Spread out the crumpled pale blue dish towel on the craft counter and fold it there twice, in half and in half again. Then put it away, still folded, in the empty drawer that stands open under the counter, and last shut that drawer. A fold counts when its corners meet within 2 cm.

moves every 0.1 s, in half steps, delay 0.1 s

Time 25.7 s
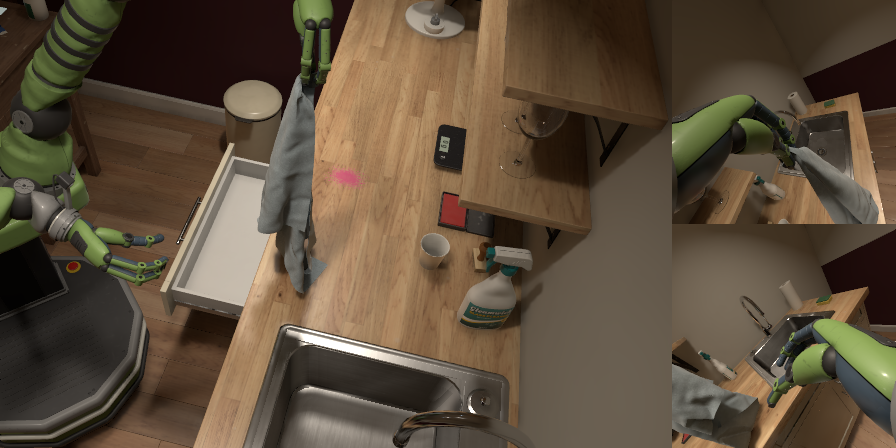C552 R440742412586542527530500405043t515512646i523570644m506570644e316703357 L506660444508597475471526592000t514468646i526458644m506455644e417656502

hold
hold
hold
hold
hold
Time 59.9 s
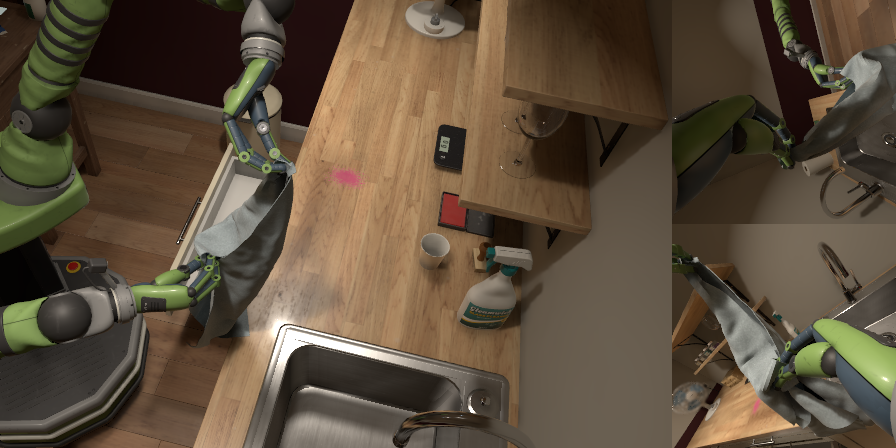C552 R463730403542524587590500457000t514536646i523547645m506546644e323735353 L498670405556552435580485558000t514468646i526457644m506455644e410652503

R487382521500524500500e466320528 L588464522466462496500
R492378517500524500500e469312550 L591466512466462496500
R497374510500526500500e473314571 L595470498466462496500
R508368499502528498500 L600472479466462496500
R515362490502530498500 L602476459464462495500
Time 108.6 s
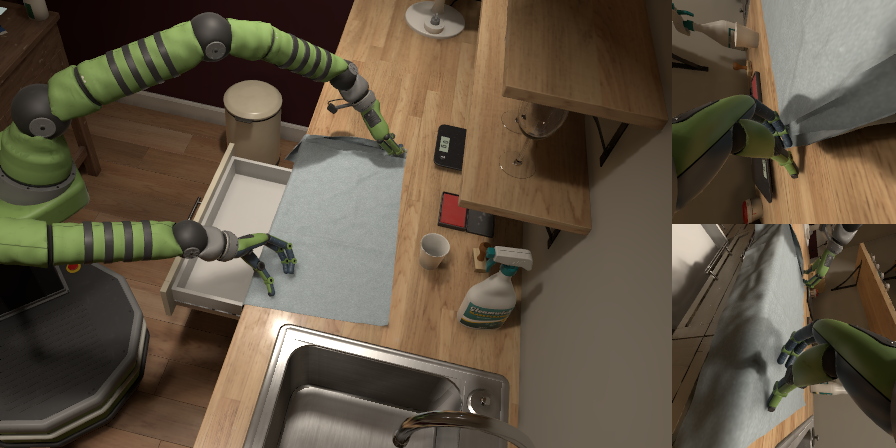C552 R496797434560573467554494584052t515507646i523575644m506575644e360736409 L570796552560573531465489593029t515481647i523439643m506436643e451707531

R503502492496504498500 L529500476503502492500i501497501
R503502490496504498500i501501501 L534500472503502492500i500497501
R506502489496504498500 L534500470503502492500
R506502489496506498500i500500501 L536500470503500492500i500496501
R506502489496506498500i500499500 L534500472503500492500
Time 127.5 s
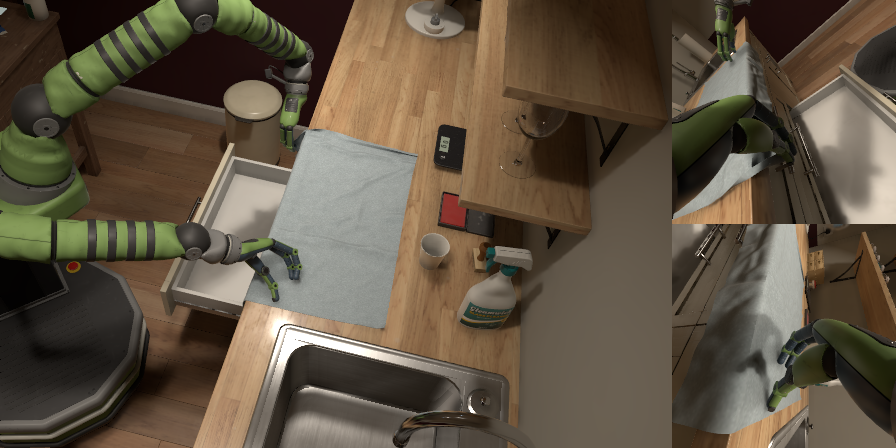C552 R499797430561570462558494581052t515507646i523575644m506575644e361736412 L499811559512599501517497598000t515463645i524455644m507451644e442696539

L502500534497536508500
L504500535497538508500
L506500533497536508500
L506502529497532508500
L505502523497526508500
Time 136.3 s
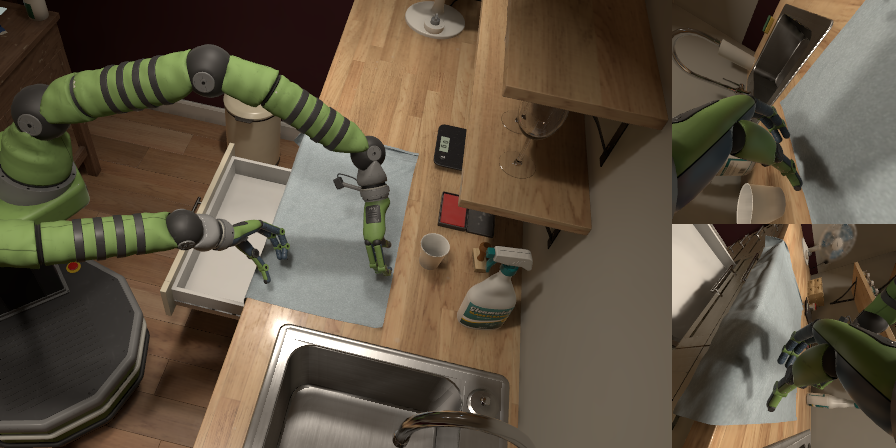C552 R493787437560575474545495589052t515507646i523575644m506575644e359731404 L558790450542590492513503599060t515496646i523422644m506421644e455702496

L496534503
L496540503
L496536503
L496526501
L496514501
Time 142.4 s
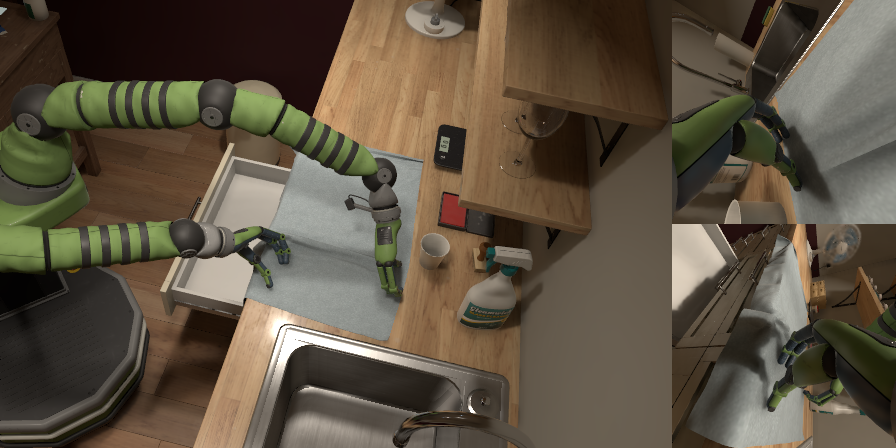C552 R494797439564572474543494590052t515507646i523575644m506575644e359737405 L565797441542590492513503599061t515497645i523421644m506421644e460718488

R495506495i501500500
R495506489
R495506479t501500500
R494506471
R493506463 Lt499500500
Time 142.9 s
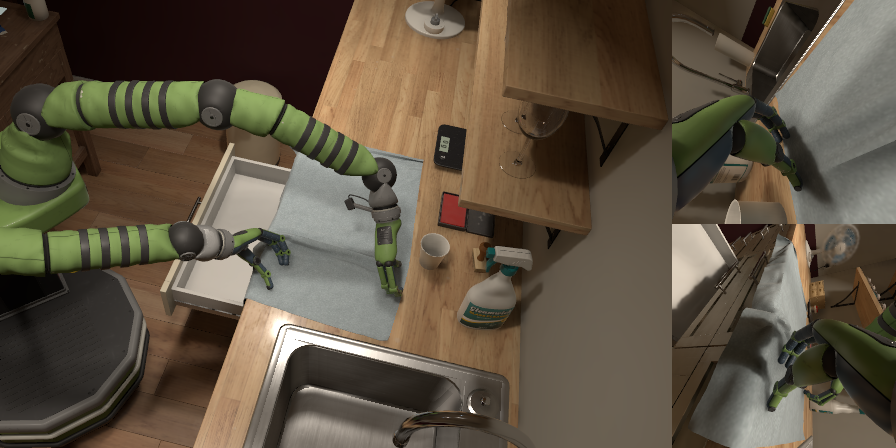C552 R494797439565572475543493590053t514507646i523576644m506575644e359738404 L565797441542590491513503599061t515497645i523422644m506421644e460718488

R491506462i501497500 Li501497500
R492506467e495516479
R493506473
R494506483t502499500i501496500
hold
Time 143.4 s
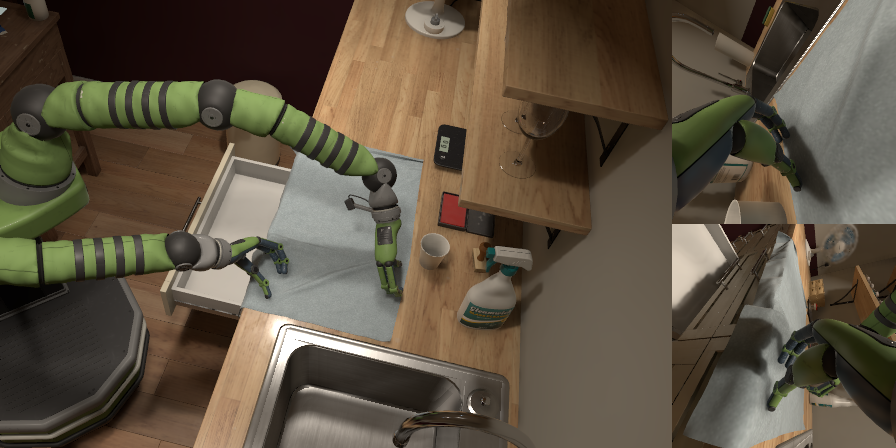C552 R493797433565572475543493590053t514508646i523576644m506575644e358739400 L565797441542590491513503599061t514497645i523421644m506421644e460718488

Lt501499500
Ri501496500
hold
Ri501495500 Li501498501
hold
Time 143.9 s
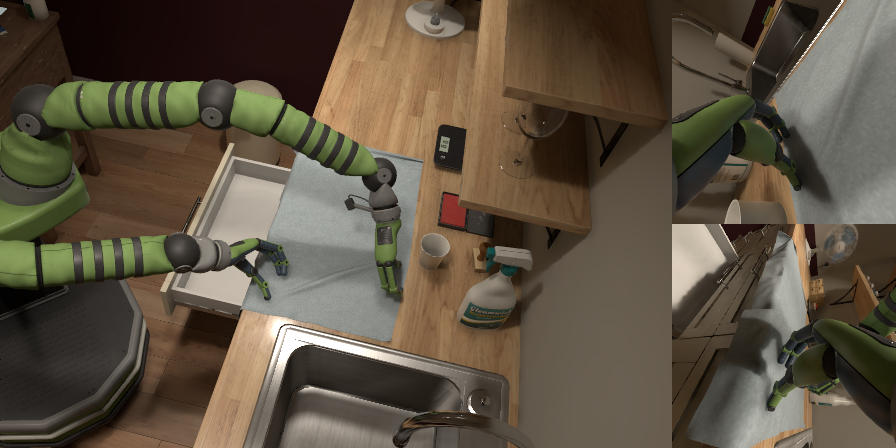C552 R493797432565572475543493590052t515507646i523576644m506575644e357739399 L565797441542590492513503599060t515496645i523421644m506421644e460718488

Rt501499500
R495508495498500502500 Lt500501500
hold
Rt501499500
hold
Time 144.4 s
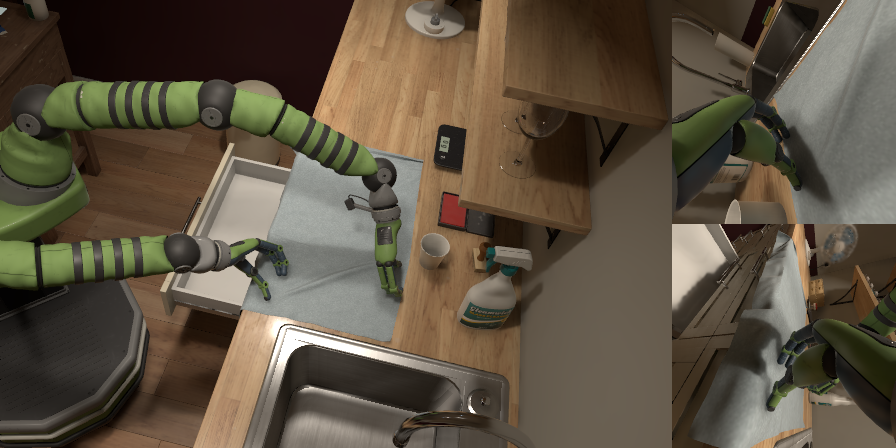C552 R493797432565572475543493590052t515507646i523574644m506575644e357739399 L565797441542590491513503599061t515497645i523422644m506421644e460718488

R496506498 L496504499
R496500498 L496500499
R496492499t501499500 L496492499
R495478505 L496480503
R496466518498498500500t500499500i500497500 L495468509t500498500i500502500m500503500
R496458544498496498500t499501500i499501500m500499500 L497462524500502498500t500495501i499506500m500505500
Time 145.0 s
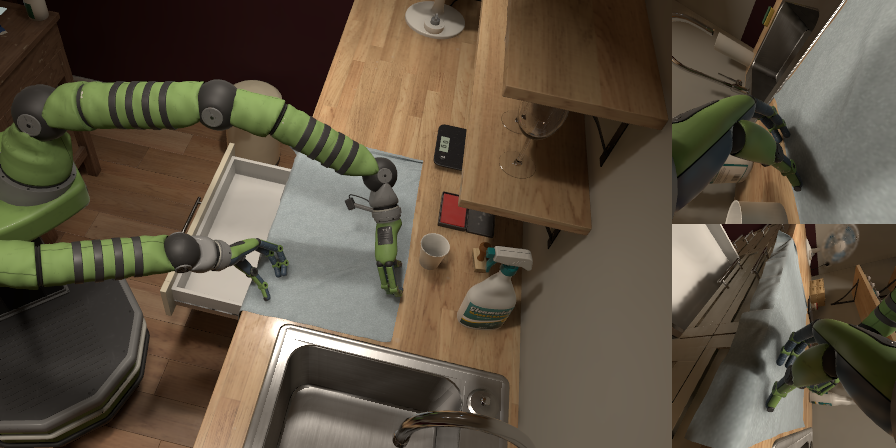C552 R493796431564572474543494590051t516506646i524571644m506575644e357739399 L565796441542590492513503599062t515497645i524420644m506421644e459718488

R495462570499492496500t499502500i499502500 L497464540501502496500m500505500
R495476600499490494500 L499476556499502494500t500495501i500506500m500505500
R496486623499488492500i500502500 L497482568499502494500t500496500
R497492635497488490500i500501500 L498490576499504494500t500498500i500503499m500501500
R498494643497488490500 L498490578499504492500t500493501i499506498m500503499
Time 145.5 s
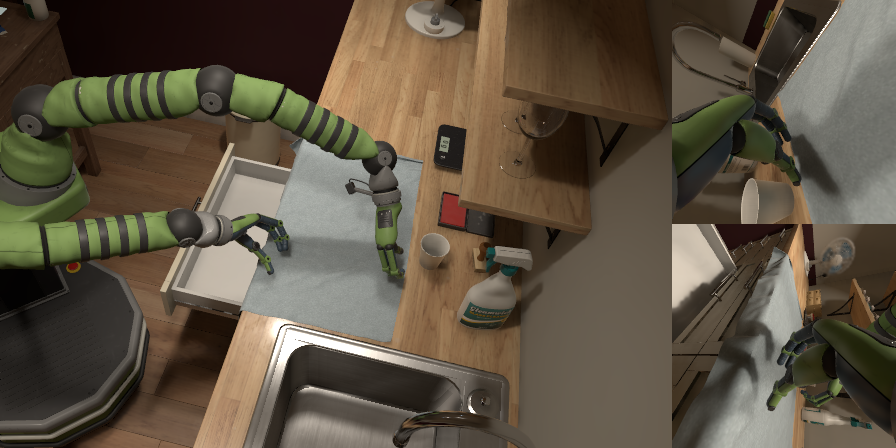C552 R494790447568570477537493593050t515508646i523573644m506574644e359734404 L565791449545589491514503599047t515490646i523428644m506428644e458712493

R495496645497486490500 L498492578499504492500t500499500i500501500m500501500
R496496643497486492500 L498490576499504492500i500499501
R496496637499486492500 L498490576499504494500
R496496626499488492500 L499492570499504494500
R497496602499490494500 L498494558
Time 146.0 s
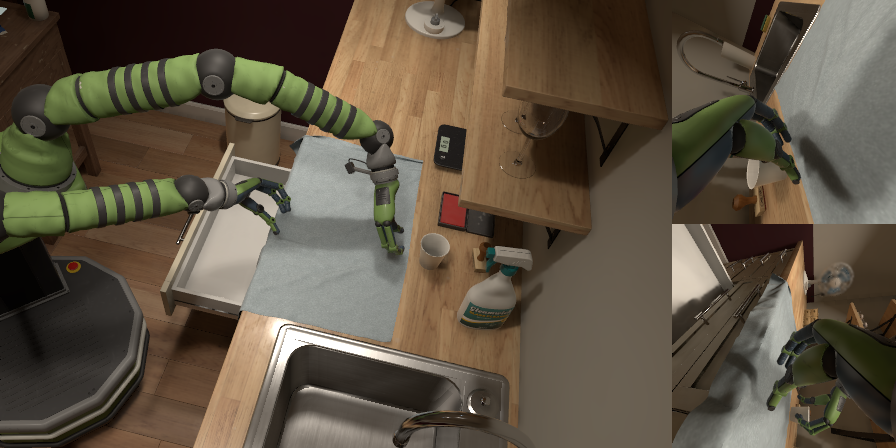C552 R494790475574565483529493596050t515508646i523573644m506574644e362734420 L566790464549587489517503598045t515489646i523430644m506429644e457709502

R496496576499494494500 L499494542499502496500
R496496546 L497494526
hold
hold
hold
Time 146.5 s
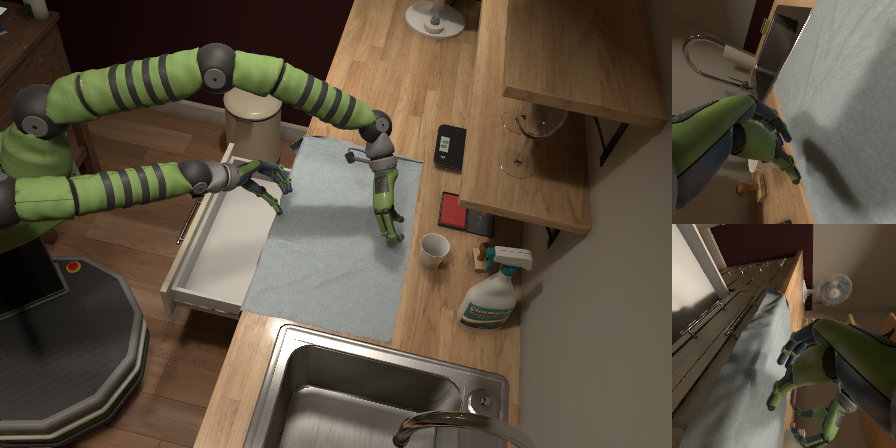C552 R495790487576563485525493597050t515508646i523573644m506574644e363736430 L567789471550586488518503598045t515489646i523429644m506429644e457709507

hold
R494508499500498500500 L496508501
R494520499 L496520501
R496536498 L496536499e509526493
R497542496 L496542499
R496540498 L496538499
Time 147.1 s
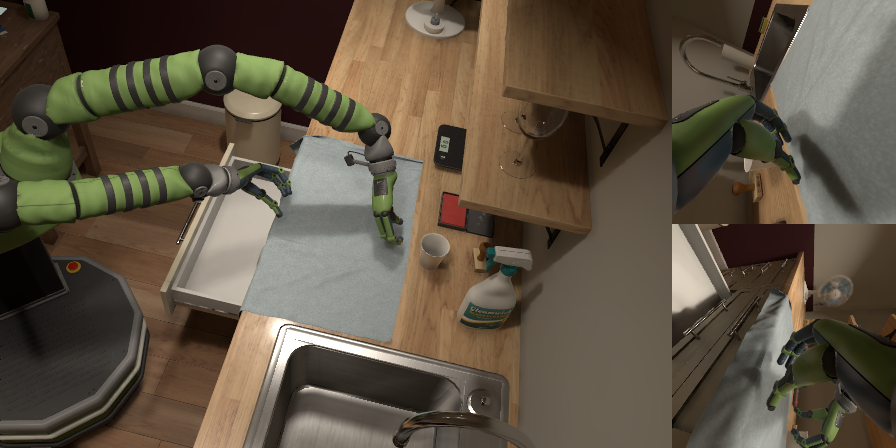C552 R495793487576563485524493597050t515508646i523573644m506574644e363738430 L567793471550586488518503598045t515489646i523429644m506429644e457710507

R496528498 L496530501
L496514501500498500500
R496506499t500503500i500497500m500497500 L496506501t500497500i500504500m500503500
Rt500505500i500495500m500495500 Lt500495500i500506500m500505500
R494504499500500500500m500495500 Lm500505500
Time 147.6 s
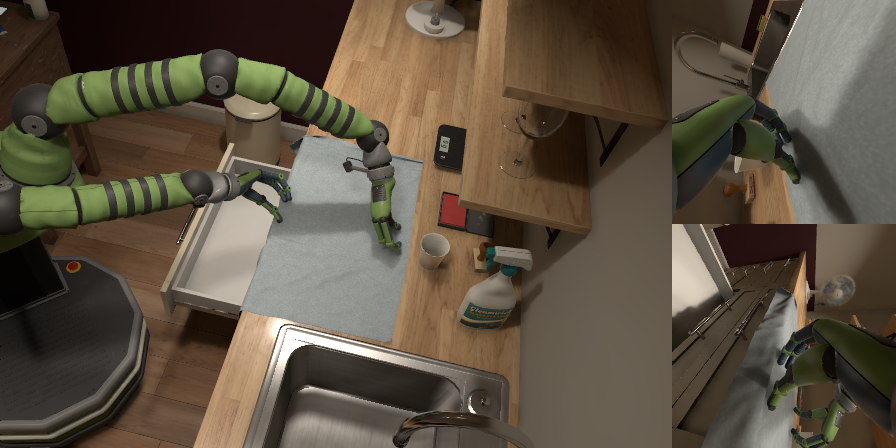C552 R495797487577563486524493597048t515510646i523573644m506572644e363742431 L566797471550586488518504598042t515488646i523430644m506431644e458713507

Rt500505500m500495500 L498504504502500500500t500495500i500506499m500505500
R494504499500500500500t500505500i501495500m500495500 Lt500495500i501506500m500505500
Rt501505500i501495500m500495500 Lt500495500m500505500
R496504498502500500500t501505500i501495500m500495500 Lt500495500i501505500m500505500
Rt500505500i501494499m500495500 L498504504500500500500t500495500i500506500m500505500
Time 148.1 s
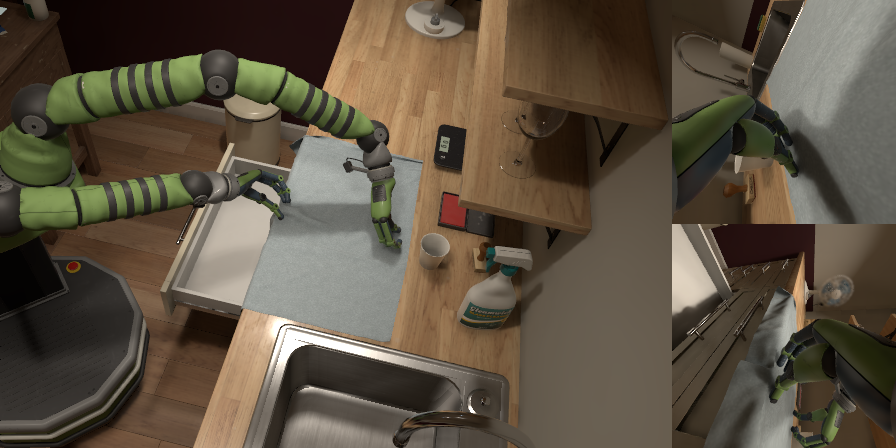C552 R495797487577562486524491597033t515518647i523570644m506564644e363742430 L566797471550586488518504598027t515479647i523437644m506439644e458713507

R494504497502500500500t500505500i500494499m500495500 Lt500495500i500506500m500505500
R494504497502500500500t500505500i500494500m500495500 L498504504498500500500t500495500i500506500m500505500
R494504499504500499500t500505500i500495500m500495500 Lt500495500i500506500m500505500
R494504499504500499500t501505500i501495500m500495500 L497504506498500502500t500496500i500506500m500505500
R496504498504500499500t501505500i501494500m500495500 Lt500496500i500506500m500505500
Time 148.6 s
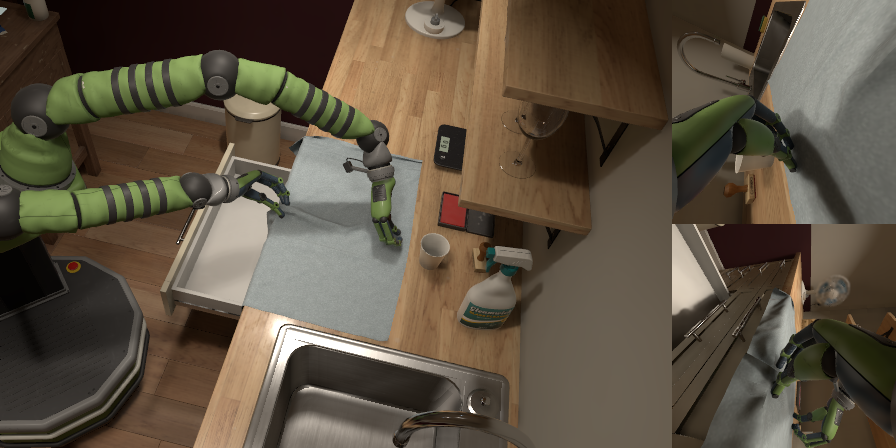C552 R495797487577562488524488596021t514525647i522566644m506556644e363743429 L566797471550585486518505598012t515472647i523444644m506447644e458714507

Rt501505500i501494500m500495500 Lt500496500i500506500m500505500
R496504498502500500500i500493499m500495500 Li500506500m500505500
Rt500504500i500492499m500495500 Lt500497499i500506499m500505499
Ri500492499m500495500 Lt500497499i500506499m500505499
Rt500503499i500493499m500495499 Lt500497499i500506500m500505500
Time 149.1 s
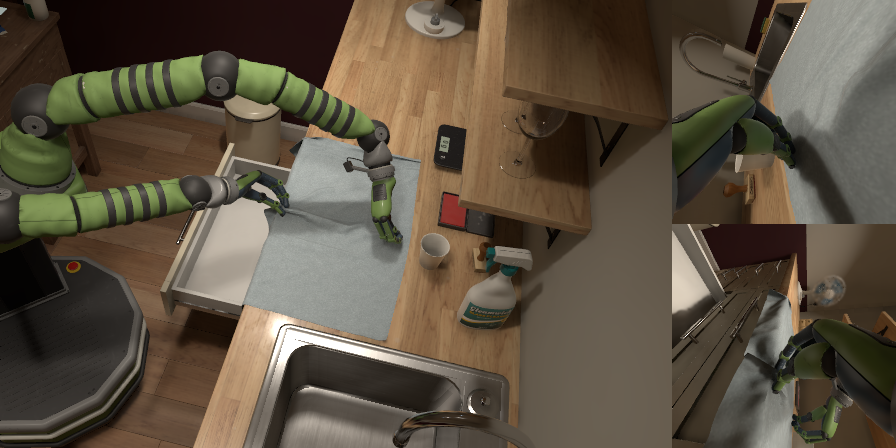C552 R495797487578562490524486596008t515531646i523560645m506549644e363744428 L566797471550586486518506598000t515468646i523453644m506454643e459714507

Rt500503499i500493499m500494499 Lt500495499m500504500
Rt500503499i500493499m500495500 Lt500495499i500505500
Rt500505499i500494499m500496500
Rt500505499i500493499 Lt500495499
Rt500505499
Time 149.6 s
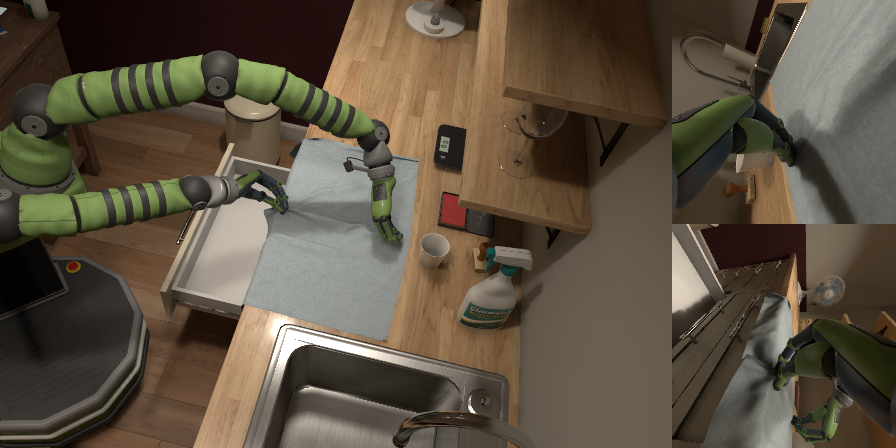C552 R495797487578562490524485596000t516536646i523555644m506543644e363744428 L566796471550586486518506598000t515465646i524456645m506457644e459714507

Rt499505499i500494499
Ri500494499 Lt500495499
Ri500493499
hold
Ri500492499 Lt500498500i499504498m500502499
Ri499492498 Lt500492499i498507496m500503498
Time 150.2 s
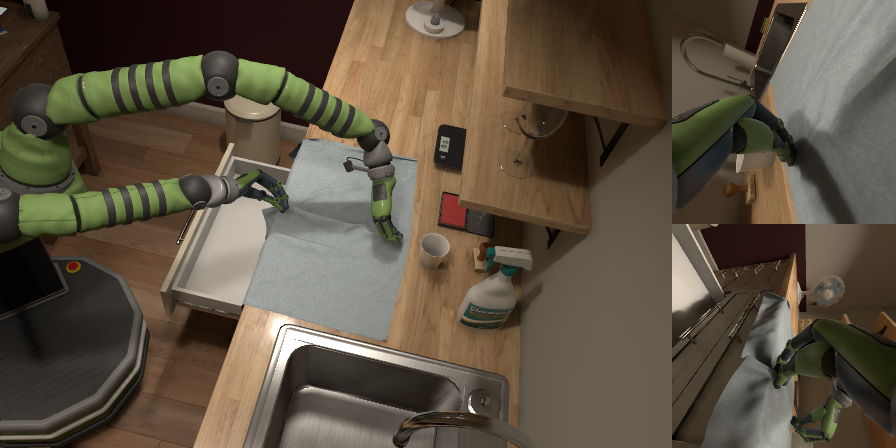C552 R495797487578562490524485596000t516538645i524551645m506544645e363744428 L566796471550586486518506598000t515465646i524456645m506457644e459714507

Ri499491498 Lt501486499i497510495m500505497
Rt499500500i499494498m500498499 Lt501483498i496510495
Rt500505500i498493497m500497498
Rt500512499i497490495m500495497 Lm499505497
Rt501518498i497487494m499494497
hold
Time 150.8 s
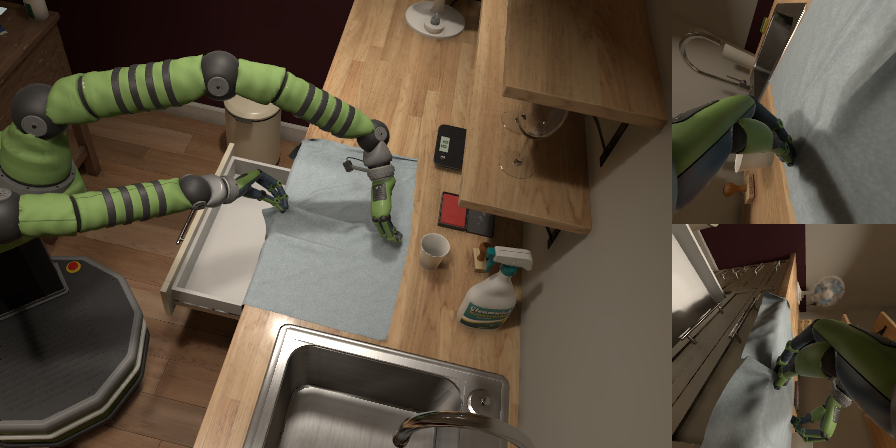C552 R495797487578562490524485596000t515537646i523550645m506543644e363744428 L566797471549586486518506598000t514464646i522457644m506457644e459714507

hold
R494510497
Rm500495497
L498502502
L498496502
R494508497 L498488504t502487499i499507497m500503498
L496482503502500500500t501502501i501493499m501490500
R494506497 L492480503502500502500t501521501i502481501m501478502
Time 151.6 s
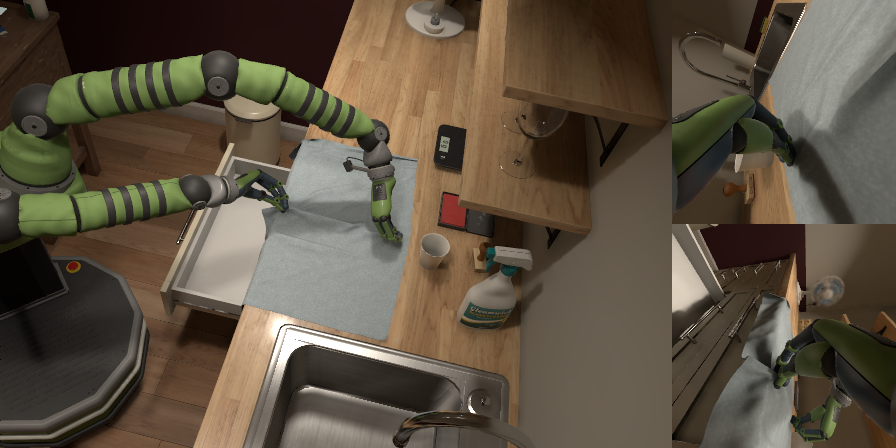C552 R495797487578562490524485596000t515538646i524550645m506542644e363744427 L566797471549586486518506598000t514464646i523457644m505457644e459714507

L488482502t500529500i502471501m500475501
R494504497 L488488502503500504500i499477500m500483499
L488492502503500504500t500513499i498486499m500487499
L486494502503500504500
L486494502503500504500i500498500
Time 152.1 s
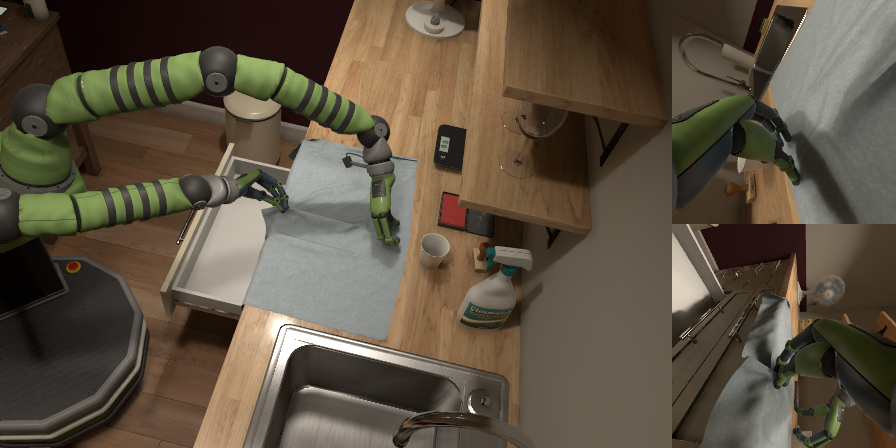C552 R495796487578562490524486596000t515538646i524549645m506542644e363743427 L565794472548587487518504598047t515491646i523428644m506431643e458711507

L486494502503500504500
L486494502503500506500
L486496502503500506500
L486496502503500506500
L486494502
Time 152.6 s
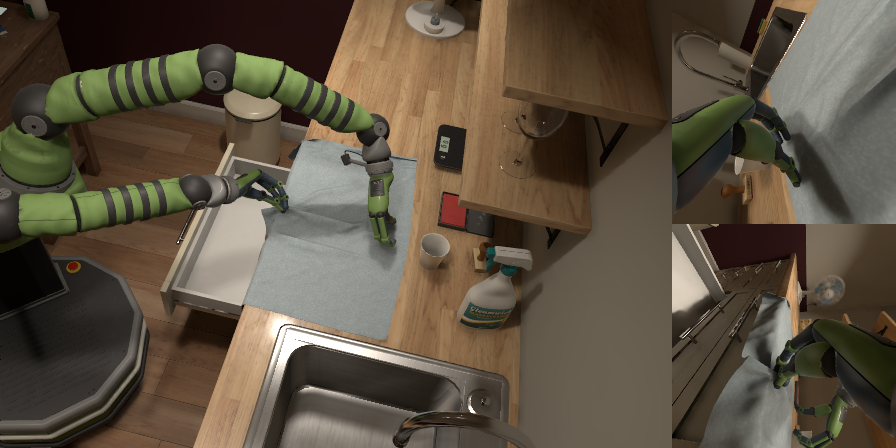C552 R495796487578562490524486596000t515538646i524549645m506542644e363743427 L563794472544589489518503598052t515492646i523426644m506425644e457709506

L486494502503500504500
L486494502503500504500
L486496502503500504500
L488502502503500504500
L490510503
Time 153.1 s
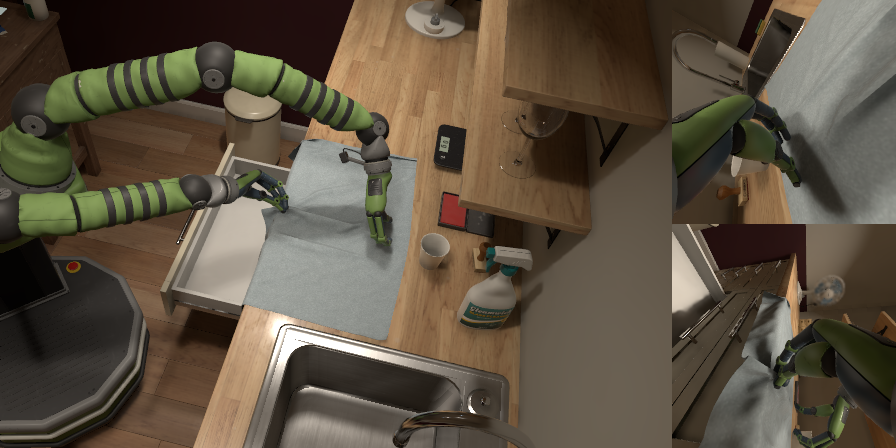C552 R495796487578562490524486596000t515538646i524549645m506542644e363743427 L560793473541591491518501598052t515492646i523426644m506425644e457707506

L492518503
L494520501500500502500
L496518501
hold
hold
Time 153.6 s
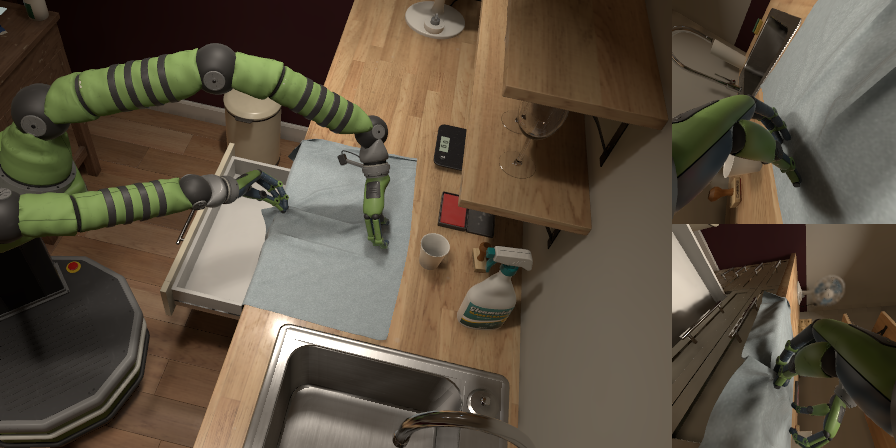C552 R495796487578562490524486596000t515538646i524549645m506542644e363743427 L559797473540591492518501598052t515492646i523426644m506425644e457709506

hold
Lt500495501i500504501m500505500
hold
Lt500495500i500505500m500505499
Lt500496500i500506500m500505500
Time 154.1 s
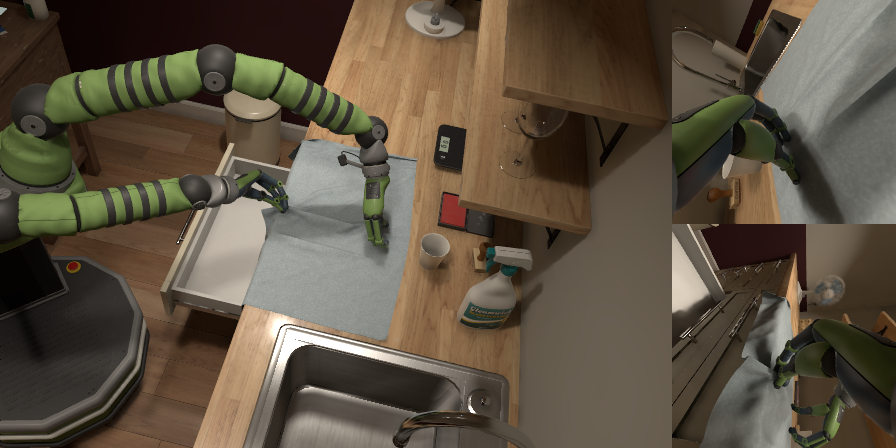C552 R495796487578562490524486596000t515538646i524549645m506542644e363743427 L559797472539591491518502598045t515489647i523428644m506430644e457709506

Lt500496500i500506500m500505500
Lt500495500i500505500m500505500
Lt500495500i500506500m500505500
Lt500495500i500506500m500505500
Lt500495500m500505500
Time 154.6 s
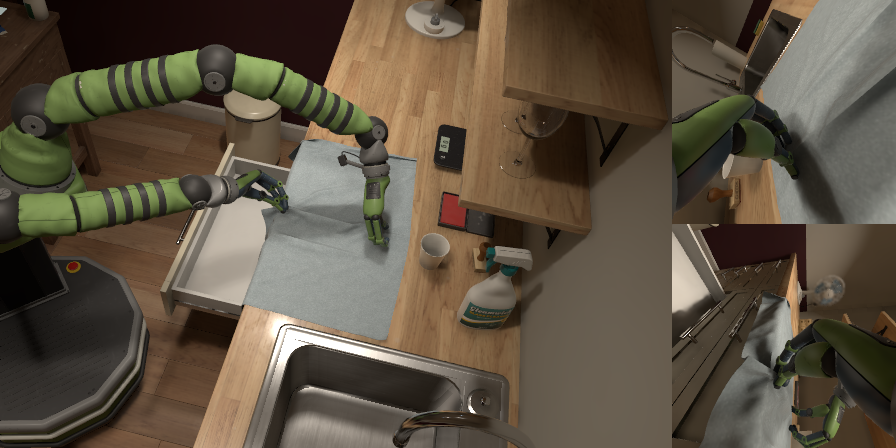C552 R495796487578562490524486596000t515538646i524549645m506542644e363743427 L559797472540591491518502598031t515482647i523434644m506437644e457709506

Lt500495500i501506500m500505500
Lt500495500i501506500m500505500
Lt500495500i500506500m500505500
Lt500495500i500506500m500505500
Lt500495500i500506500m500505500
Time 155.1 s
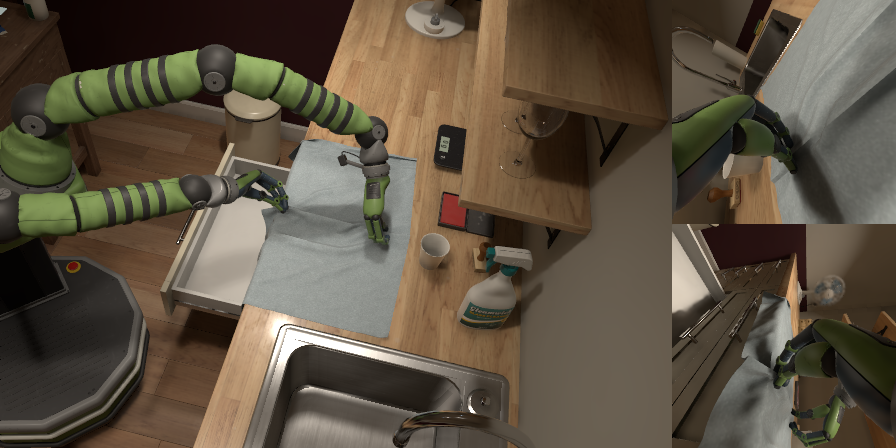C552 R495796487578562490524486596000t515538646i524549645m506542644e363743427 L559797472540591491518502598017t515475647i523441644m506445644e457709506

Lt500496500i500506500m500505500
Lt500496500i500506500m500505500
Lt500496500i500506500m500505500
Li500506500m500505500
Lt500497499i500506499m500506499
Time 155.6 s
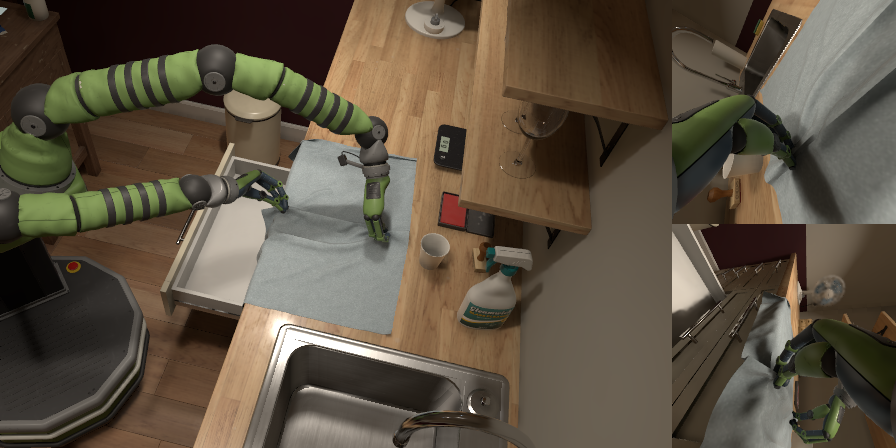C552 R495796487578562490524486596000t515538646i524549645m506542644e363743427 L559797472540591491518502598003t515469647i523449644m506452644e457709506

Lt500497499i500506500m500506500
Lt500497499i500505500
Lt499500500i500505500
Lt500498500i500502499m500502499
Lt500492499i499505497m500504497
Lt501485499i498507496m499505497
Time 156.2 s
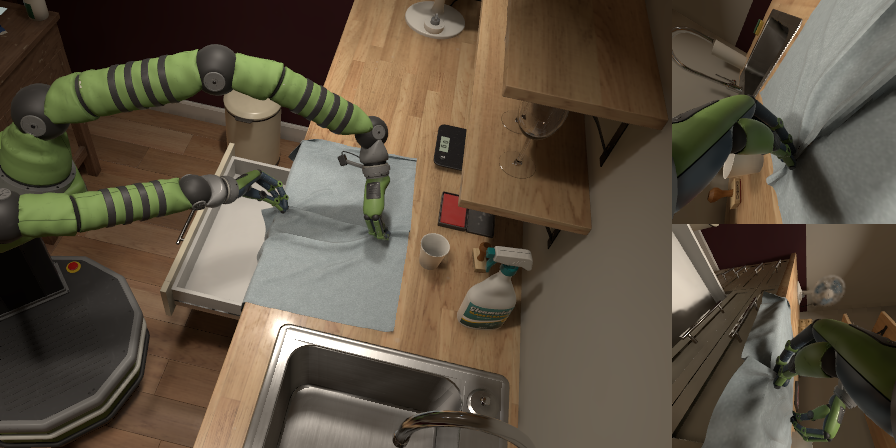C552 R495796487578562490524486596000t515538646i524549645m506542644e363743427 L559797472540591492518501598000t515469646i524455644m506457645e457709505

Lt501483499i497509496m499506497
hold
L498504504
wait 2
R494500501t501519497i496486493m500494497 L498498504t501480498i497511495m500507496
R494494501t502530494i495480490m500491495 L498492504t502470495i496517491m500510494
R494480501t502531493i495479489 L496478501500500498500t503468495
R492462503498498500500t502531493 L492462499501502496500i494517491m499511494
R487444504499494496500t502531493i491483491m499490494e499478478 L489440494499502492500t501470495i491513493
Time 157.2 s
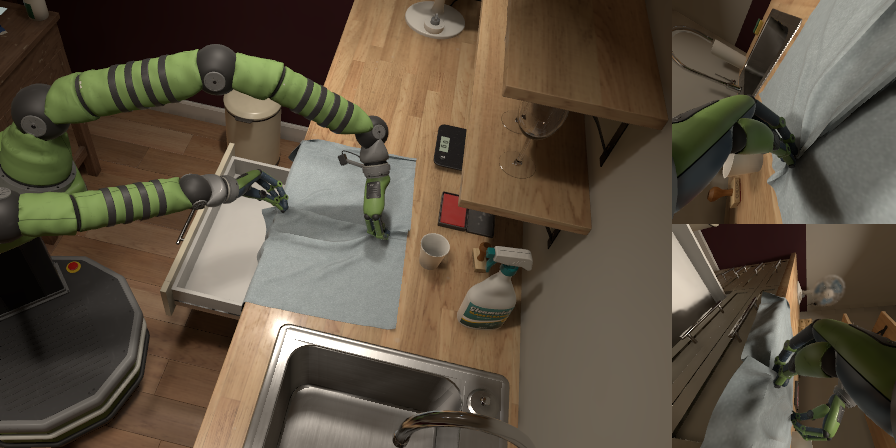C552 R495796487578562490524486596000t516540645i528546644m506542644e363742427 L559796473539592492518501598000t516467646i528458643m508457644e457709506

R483426506501492492500t501524495i491487494m499491495e500474468 L483426490499504490500t501479497i494510495m497508496
R481420506501488490500t501516497i492491496m499493497e497474461 L479418489500504488500t501485499i499510496m498506497
R481420506501488490500t501513498i495490497m499494498e493476461 L477420487500506488500t501485499
R481432506501488492500i496490496e496482469 L479432489500504488500
R485448504501490494500e499492480 L483448492499504492500
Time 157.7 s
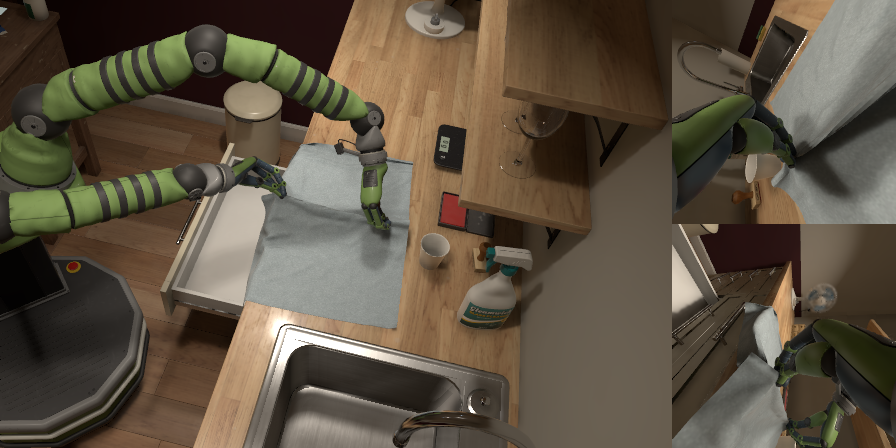C552 R493783488581559494518485597000t514541645i525546644m506542644e363736421 L557783471545589491520500598000t515467646i523455644m506457645e452697507

R488468502e498500486 L489468494499502494500
hold
L496490499
hold
hold
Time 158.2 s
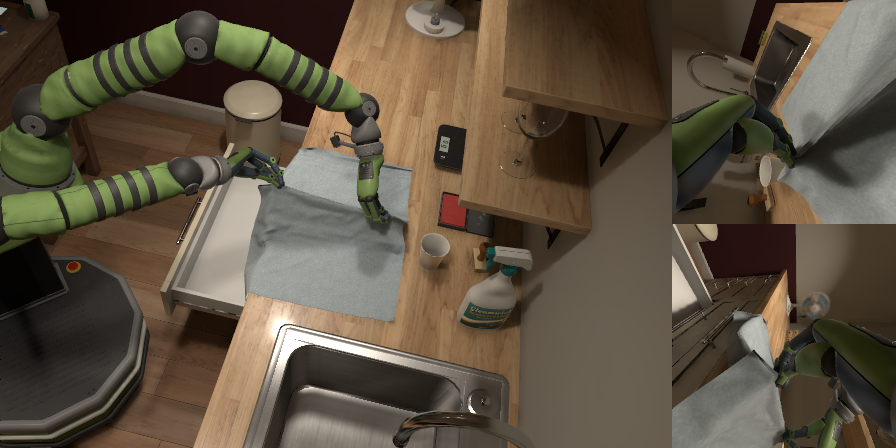C552 R492777489582557498514485598000t514540645i525545645m505542644e362734418 L555777470549587490521500598000t515467646i523455644m507458645e449691508

hold
hold
hold
hold
hold
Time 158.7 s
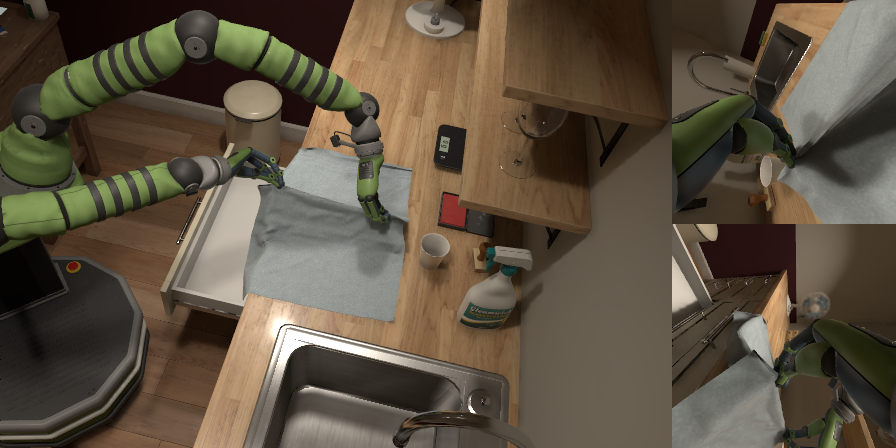C552 R492777489582557498514484598000t514540645i525545645m505542644e362735418 L555777470549587490521500598000t515467646i523455644m507458645e449691508

hold
R498486502500500498500 L496488498500502498500
R498474502501498494500 L493474491499504496500
R500450502501496490500 L490450483497506492500
R500432500504494486500 L487430474495508489500
R502414500504492484500 L488412468496510487500
R502406500504490482500 L487402464496512485500
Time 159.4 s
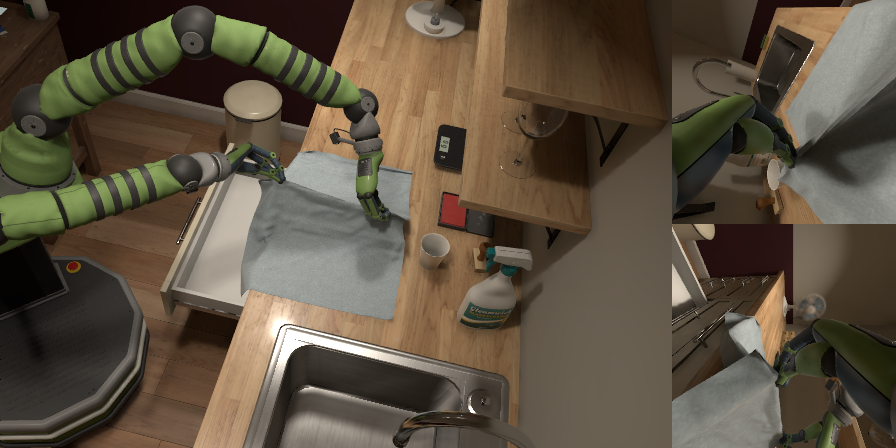C552 R492771489584554499512483598000t514540645i525545645m505542644e362734416 L555771468551585487524500597000t515467646i523455644m507458645e447688508

R502402500503490480500 L487400462496512485500
R502400500503490480500 L485398462496512485500
R506400499503492478500 L489398464496512485500
R510402501505494478500 L492400467494512485500
R516408502505500476500 L500404470494512485500
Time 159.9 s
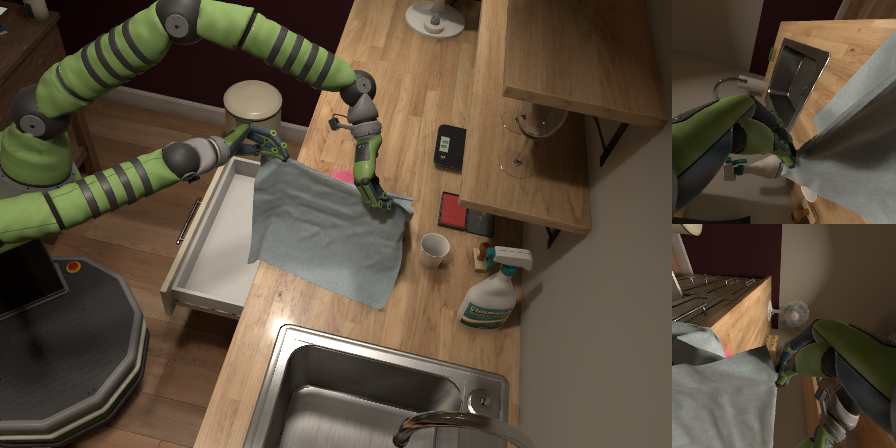C552 R494752489590543506503480598000t514540645i525545645m505542644e361733414 L553752460558579481531500595000t515467646i523455644m507458645e442680507

R522410505503504476500 L506406472494512483500
R528412504503510474500 L513408476494512483500
R530414504503512474500 L515410478494510483500
R532418504503512474500t502516498i496489495m500494497 L517414478494510485500
R530422504503512476500t502519497i495487494m500493496 L517420480494508485500
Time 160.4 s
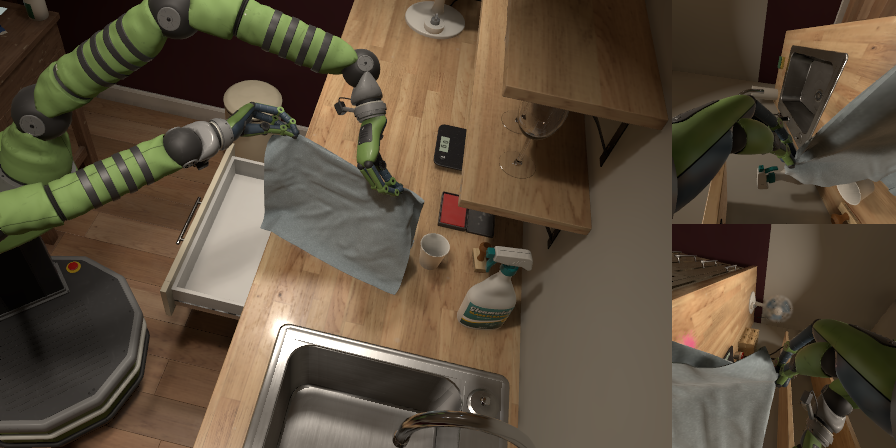C552 R500734489596528504502478597000t514541645i525546645m505542644e362732419 L555734454564572473539500592000t515467646i523455644m507458645e440677507

R524436503503510480500t503522496i494486493m500492496 L514434484494506487500
R516452502502508484500t503525495i494484492m500491495 L509450489495504489500
R508470501t503528494i494482491m500490495
R500484502501504494500t503520496i496485493m500492496 L501482496499502496500
R496492501t502513498i496489495m500495498
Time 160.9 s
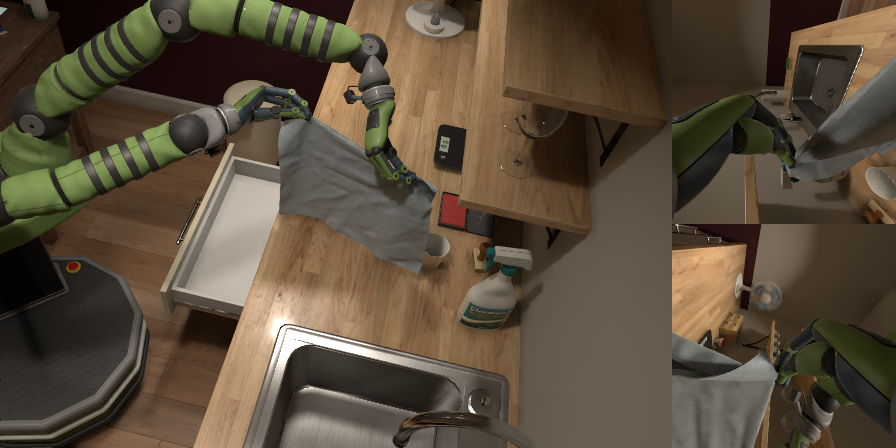C552 R505722489599516499505475597000t514542645i525546645m506541644e363731428 L558722451568566468542500591000t515467646i523455644m507458645e440678506

hold
hold
Rm500495497
hold
hold
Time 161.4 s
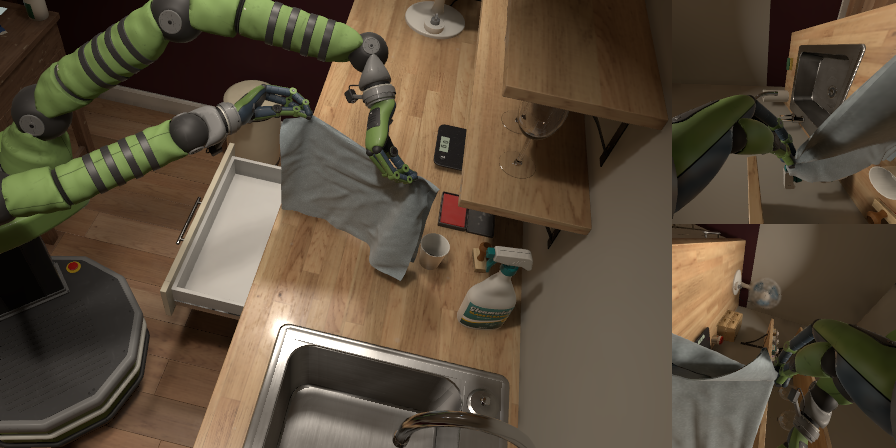C552 R506722489599515497506475597000t515541645i526546645m506541644e363731428 L559721451568565467543500590000t515467646i523455644m507458645e440678506

hold
R492498501
hold
hold
R492496501
